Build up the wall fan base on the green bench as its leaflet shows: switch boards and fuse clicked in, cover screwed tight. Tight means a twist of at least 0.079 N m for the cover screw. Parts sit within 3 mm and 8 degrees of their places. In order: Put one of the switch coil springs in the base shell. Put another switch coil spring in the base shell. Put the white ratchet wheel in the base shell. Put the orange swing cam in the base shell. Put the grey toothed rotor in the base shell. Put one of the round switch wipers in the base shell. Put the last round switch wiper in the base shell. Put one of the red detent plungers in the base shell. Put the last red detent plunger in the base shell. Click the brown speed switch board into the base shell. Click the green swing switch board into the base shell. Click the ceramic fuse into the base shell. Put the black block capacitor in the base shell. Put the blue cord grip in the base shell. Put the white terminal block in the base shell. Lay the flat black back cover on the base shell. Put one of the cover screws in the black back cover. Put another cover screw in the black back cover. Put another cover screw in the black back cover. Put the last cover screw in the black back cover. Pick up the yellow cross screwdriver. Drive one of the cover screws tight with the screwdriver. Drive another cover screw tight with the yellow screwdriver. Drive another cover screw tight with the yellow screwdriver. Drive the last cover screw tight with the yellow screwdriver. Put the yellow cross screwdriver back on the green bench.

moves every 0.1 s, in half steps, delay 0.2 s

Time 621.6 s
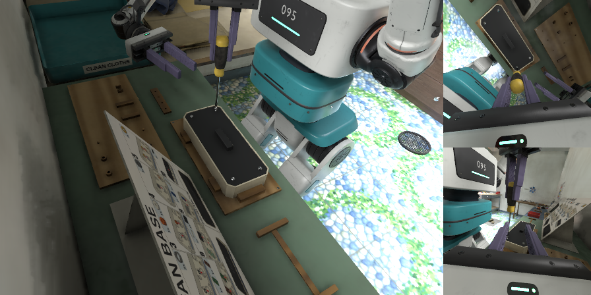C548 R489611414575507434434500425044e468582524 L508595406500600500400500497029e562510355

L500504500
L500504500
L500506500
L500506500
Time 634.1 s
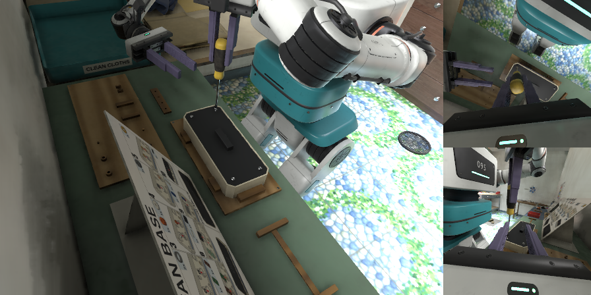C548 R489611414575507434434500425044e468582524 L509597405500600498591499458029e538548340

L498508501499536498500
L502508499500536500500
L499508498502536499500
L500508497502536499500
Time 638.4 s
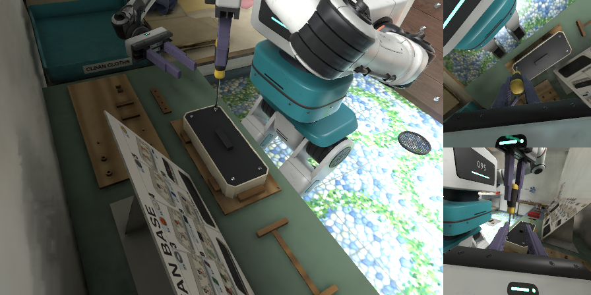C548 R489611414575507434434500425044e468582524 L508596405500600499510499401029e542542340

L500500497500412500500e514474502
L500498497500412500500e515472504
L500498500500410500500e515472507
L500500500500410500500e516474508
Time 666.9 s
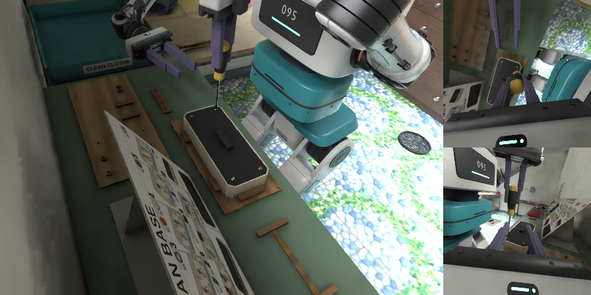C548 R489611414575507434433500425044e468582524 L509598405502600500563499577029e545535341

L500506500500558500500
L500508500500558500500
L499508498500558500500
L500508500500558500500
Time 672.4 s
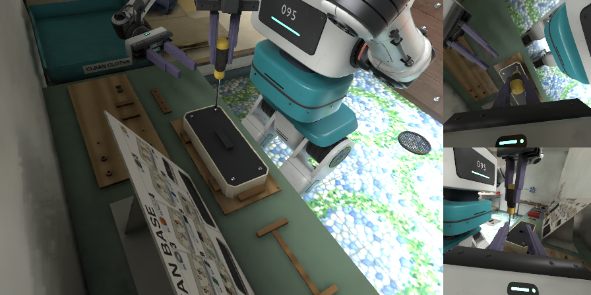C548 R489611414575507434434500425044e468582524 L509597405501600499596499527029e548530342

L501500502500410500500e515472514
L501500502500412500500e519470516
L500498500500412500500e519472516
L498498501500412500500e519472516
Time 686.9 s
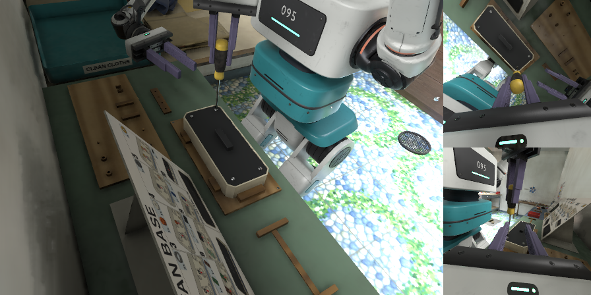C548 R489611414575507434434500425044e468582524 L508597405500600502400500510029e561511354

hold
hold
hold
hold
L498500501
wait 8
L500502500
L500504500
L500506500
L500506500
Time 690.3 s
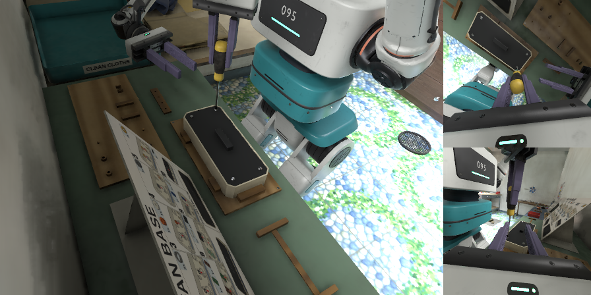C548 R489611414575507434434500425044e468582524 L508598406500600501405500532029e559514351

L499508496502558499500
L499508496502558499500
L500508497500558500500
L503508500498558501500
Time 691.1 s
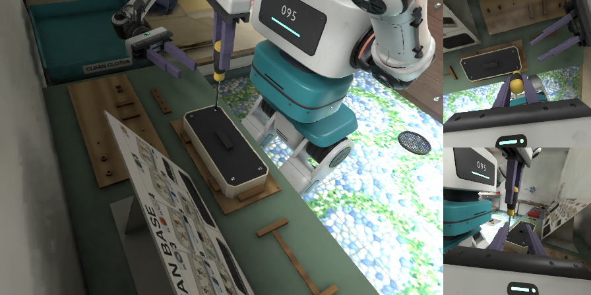C548 R489611414575507434433500425044e468582524 L509598406501600501464499593029e552524344

L499508498500558500500
L499508498500558500500
L502508496501558502500
L500508500500558500500
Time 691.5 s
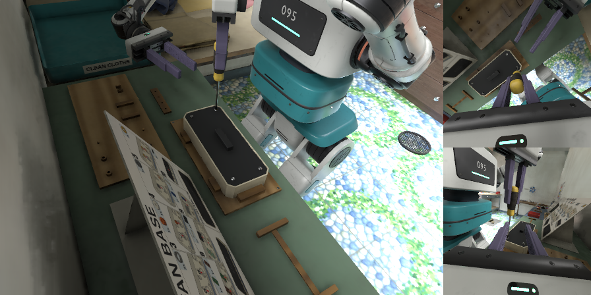C548 R489611414575507434433500425044e468582524 L509598406502600501506499600029e549529343

L501508502498558501500
L501508502498558501500
L500508500500558500500
L498508497502556499500
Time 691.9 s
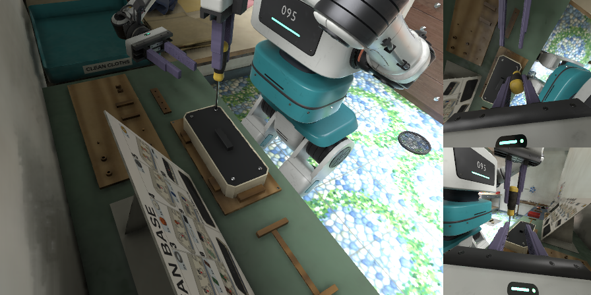C548 R489611414575507434434500425044e468582524 L509598405502600500548500588029e546534341

L502508499500556500500
L500508500500558500500
L500508500500558500500
L502508499500558500500
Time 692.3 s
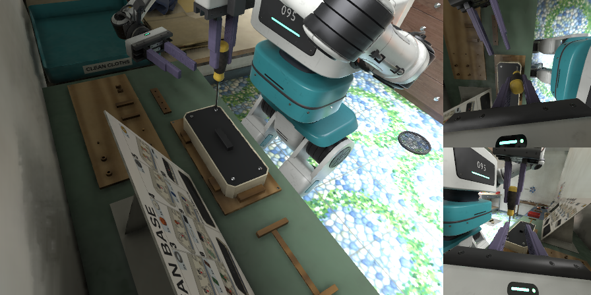C548 R489611414575507434434500425044e468582524 L509598405501600499580499560029e544538340

L500508500500558500500
L498508501499558498500
L498508501499558498500
L500508500500558500500
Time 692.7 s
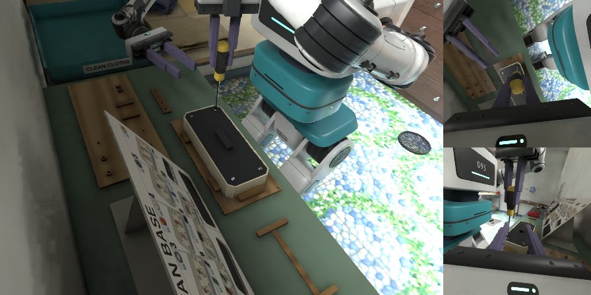C548 R489611414575507434434500425044e468582524 L509598405500600499598500521029e542542340

L500500500500498500500
hold
hold
hold
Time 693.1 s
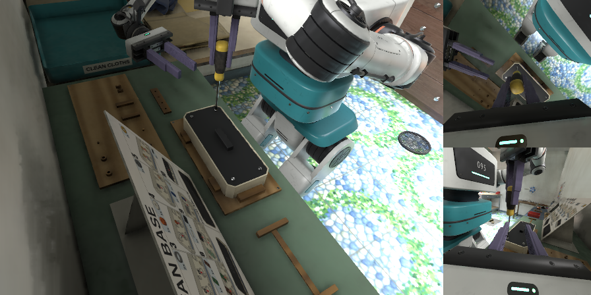C548 R489611414575507434434500425044e468582524 L509598405500600498600499496029e540545340

hold
L500494500
L500488500
L500482500e507482503
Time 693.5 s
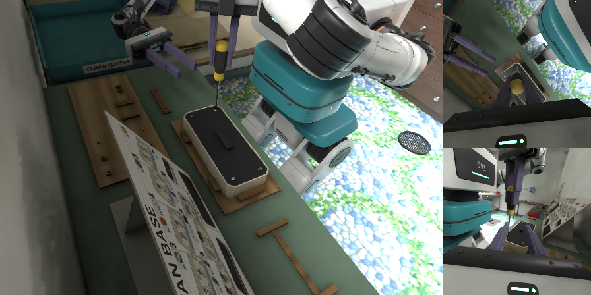C548 R489611414575507434434500425044e468582524 L509598405501600498600499500029e540544340

L500478500e511472505
R500496500 L496472501500506500500e513468508
R497490500 L491468501500512500500e509474509
R496482498 L483468500500520500500e501486512
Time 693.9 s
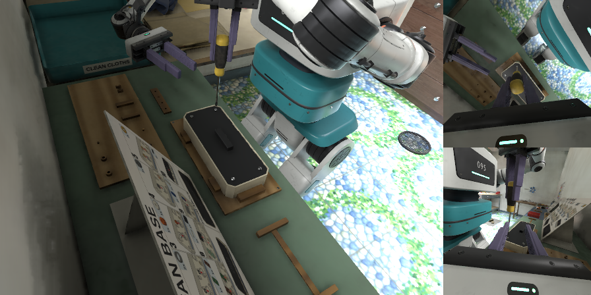C548 R489611414575507434434500425044e468582524 L509594405501600498600499499029e542541341

R496476498 L476470500502528499500e499486513
R497474500 L473480500502530499500e502484513
R497472500 L476488500501530502500e498492511
R498472497 L477496502501532502500e492504510
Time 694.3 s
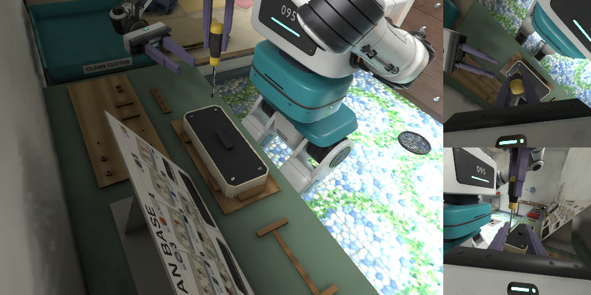C548 R488606414575507434434501425044e468581524 L505587405501600499598498482029e542537344

R498472497 L475498503501532502500e488508511
R496474498 L473500504500532500500e492500513
R496476498 L476500504500530500500e499490513
R498476497 L480500499501528502500e499494508
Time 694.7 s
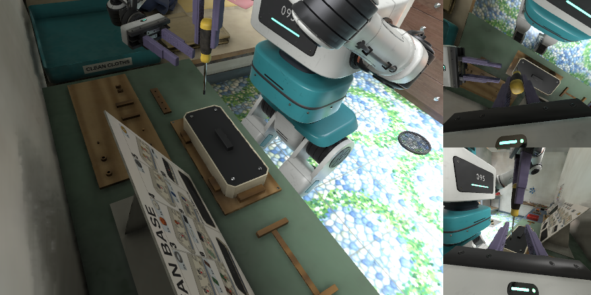C548 R487600414574507434433501425044e468580524 L499586406501600499591499459029e541537346

R499478498 L482500498501524502500e495504506
R499484498 L482500498502520499500e492506506
R497488500 L486500500502516499500
R498490497 L490500502500512500500
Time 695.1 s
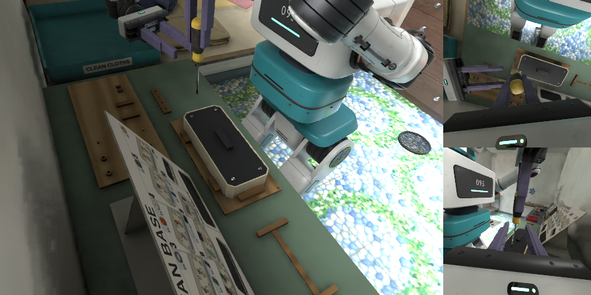C548 R487595413575507434433500425044e468578525 L494586406500600500581499441029e540536349

R499492498 L495500503498508501500
L496498501500504500500
hold
hold
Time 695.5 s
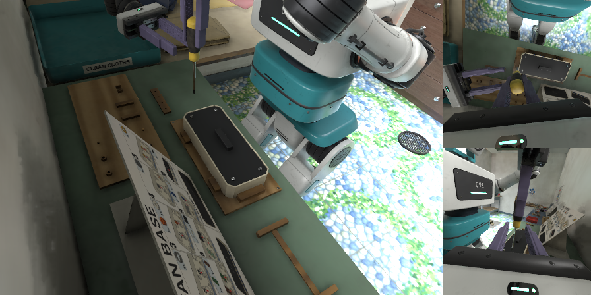C548 R486593413575507434434500425044e467578524 L492586406501600499576499435029e538537350

hold
R504500495
R509498491
R514498488
R518498485500500500503
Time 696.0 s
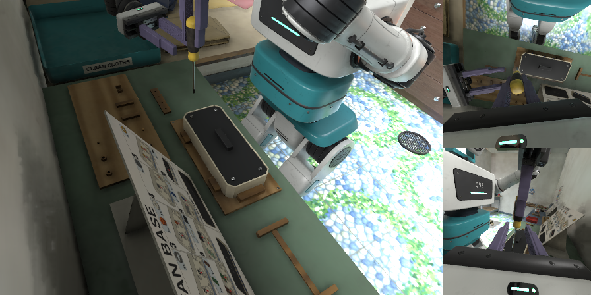C548 R487593412575507434433500425044e467578524 L492586406501600500576499434029e538537350

R520498483
R521500481500500500496
R517502483
R515502487500500500491
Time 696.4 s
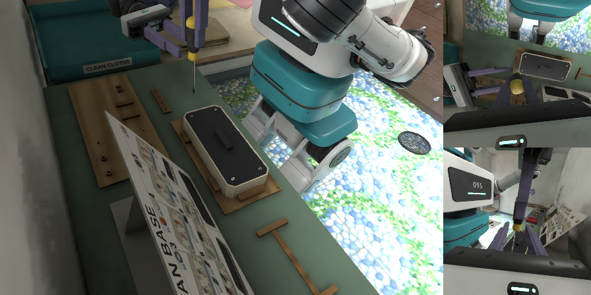C548 R490593409575507434434501425046e467578523 L492586406501600500576499435029e538537350

R510500490
R505500494
hold
hold
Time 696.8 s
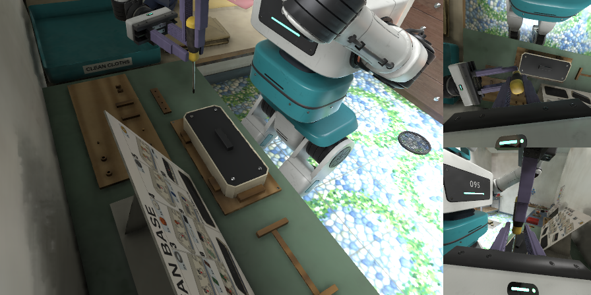C548 R494593406575507434434501425038e466578521 L492586406501600500576499435029e538537350

R500500500
hold
R500500500500500500495
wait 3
R500500500500500500467
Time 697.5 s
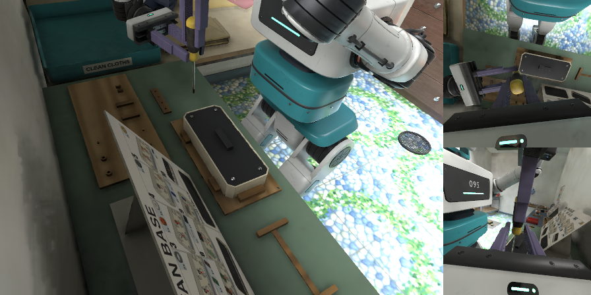C548 R494593406575507434434501425034e465578521 L492586406501600500576499435029e538537350

hold
hold
hold
hold
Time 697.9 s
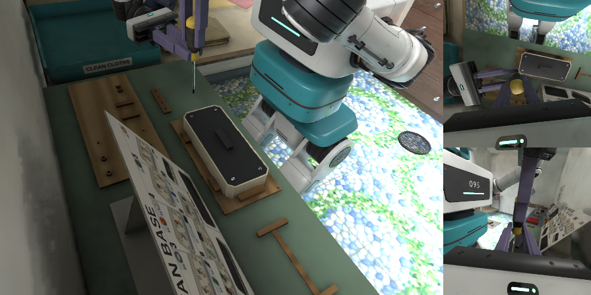C548 R494593406575507434434501425027e465578521 L492586406501600500576499435029e538537350

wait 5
L503500500500500500515
L503500500500500500509
R500500500 L500500500
hold
L500500500500500500508
hold
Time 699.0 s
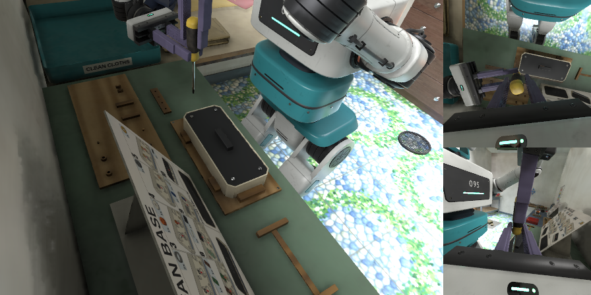C548 R494593406575507434434501425027e465578521 L492586406501600500576499434038e538537350

L500500500
hold
hold
hold
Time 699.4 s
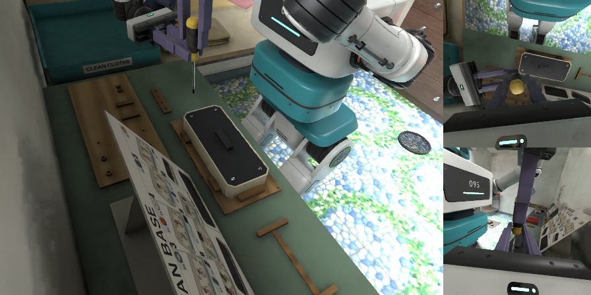C548 R494593406575507434434501425027e466578521 L492586406501600500576499434046e538537350

L500500500500500500504
hold
L500494500
L500482500e506486505
L501468502e515468511
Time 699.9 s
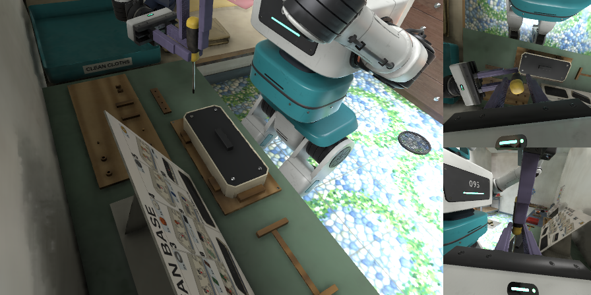C548 R494593406575507434434501425027e466578521 L492586406501600500576499435050e538537350

L501454502e517464517
L500442500e518462522
L499436498e521458527
L499440498e516464526
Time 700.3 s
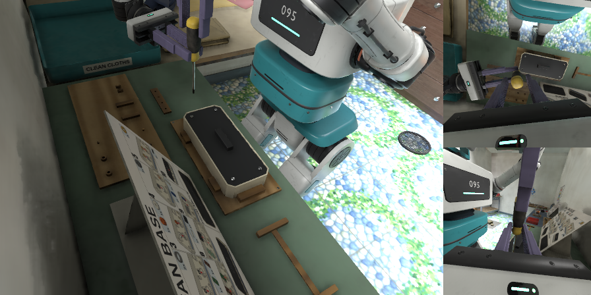C548 R494593406575507434434501425027e465579521 L492578406501600500576499434050e541531353

L503448500e509478523
L501464502e504486517
L500484500e503494508
hold
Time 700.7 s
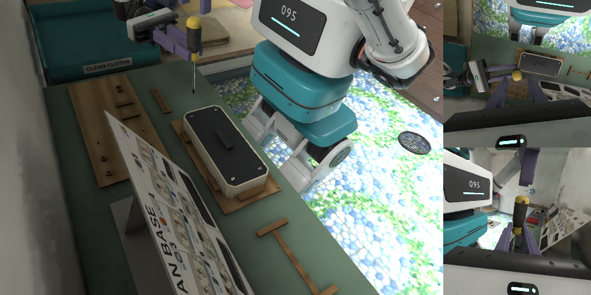C548 R494593406575507434434501425027e465578521 L493566406501600500576499434050e544524358

hold
hold
R500500500502498503500
R500502500503496505500 L500500497e506492501
R500502500506494508500 L501500494e512488499
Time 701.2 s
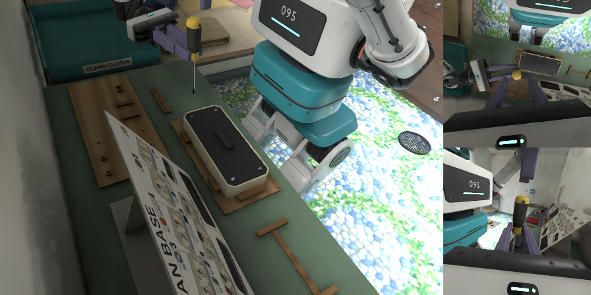C548 R494593406575507434434501425027e466579521 L493564406501600500576499434050e544523359

R501502502510492510500 L504500492e513490494
R501504502512490514500 L508500484e513494484
R500504500513488518500 L514498475e516498474
R502506499515484521500 L522500462500496500500e521500461
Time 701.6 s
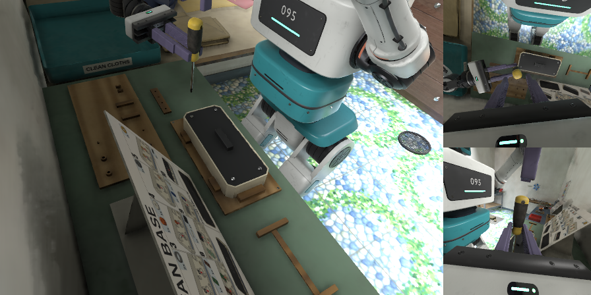C548 R494594406577515438437500422027e464577519 L493565405501600500576499434050e546521359

R501508502516482523500 L530502449500492500500e529500450
R498508504515480521500 L533500443502492499500e535500446
R497506507512478521500 L535500441502490499500
R497504510509474520500 L534500444499490498500
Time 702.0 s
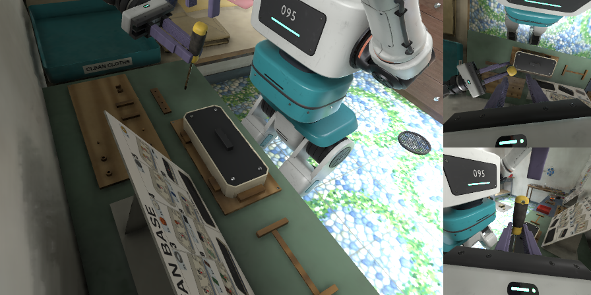C548 R494595406580533449446500416027e461572512 L498565397500600500577500437050e551521350

R498504511508472519500 L533500445499490498500
R499506513507472517500 L533500445500490500500e540504460
R499506513505472518500 L533500443500488500500e543504460
R498504514504470519500 L535498441499488498500e541506461
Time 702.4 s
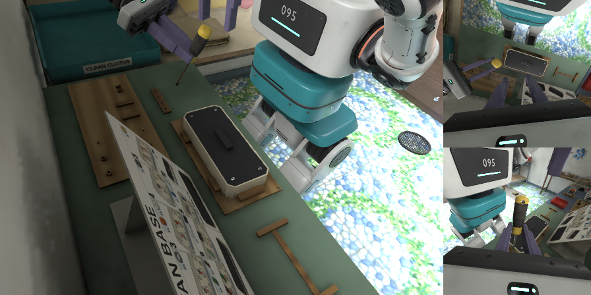C548 R493596409581549468463500407027e457567501 L505565384501600500582500443050e559522339

R493504515503470518500 L535500439499488498500e550500467
R493504515503472518500 L537502438500486500500e560496470
R495504518503472518500 L537502438500486500500e557504470
R494506519501472519500 L537506438499486498500e550514467
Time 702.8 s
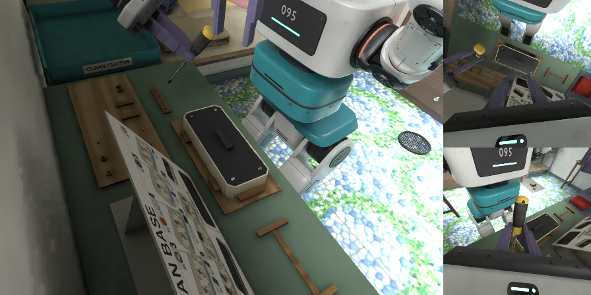C548 R492597412579561488485500401027e456563492 L513565371501600500587500450050e570523330

R492510520499472520500 L537512438499486498500e547518467
R492512520498470518500 L538514439499486498500e549520468
R494512519498470518500 L538514439500484500500e554514476
R492514520497472520500 L535514439500484500500e557510484
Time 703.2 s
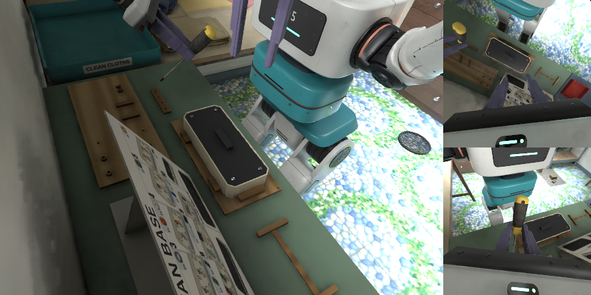C548 R490599416570572505507500400027e456559485 L521566357501600500592500460050e582525323

R493514522495472518500 L535516439499486498500e550516484
R492512523494472516500 L533518440499486498500e544524479
R492512523493472517500 L532520441500486500500e542526480
R492512523493472517500 L531520447500486500500
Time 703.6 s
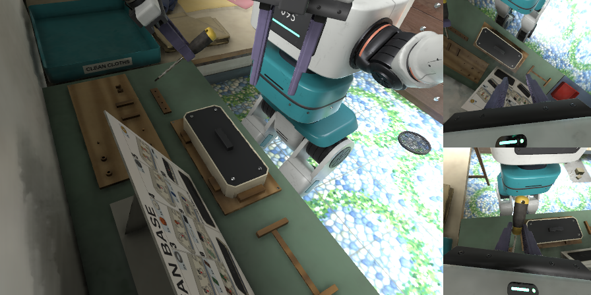C548 R488602421555582518531500405027e457556482 L530570342501600501596499472050e596531317

R491512521493470517500 L530520452497486500500
R491510521492470516500e506478513 L527524454499486498500
R491512521490472514500e508470521 L523524457500488500500
R491512521489472515500e506482525 L522522462500490500500
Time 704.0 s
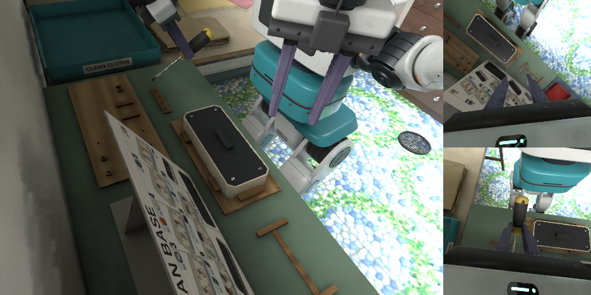C548 R486604425540589523549500413027e457555483 L536574332500600500598500482050e603535314

R490514524489472515500e502494528 L520522466499490498500
R490514524488472514500 L516524471499490498500
R491512521486472512500 L513522476500490500500
R491512521486472512500 L511524480500490500500
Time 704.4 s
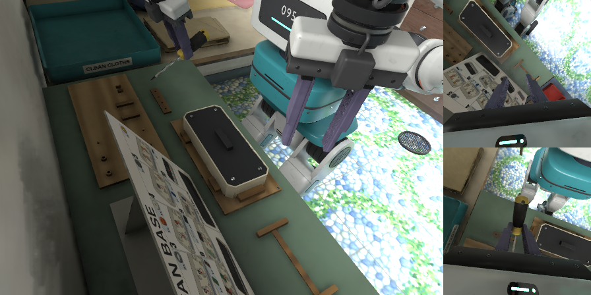C548 R484607430524594522567500426027e458551488 L541580323501600501600499490050e609540312

R491512521485472510500 L510524486500492500500
R491514521487470509500 L504522492498494501500
R492514523489470508500 L500520497498496501500
R492514523489468505500 L500520500499498498500
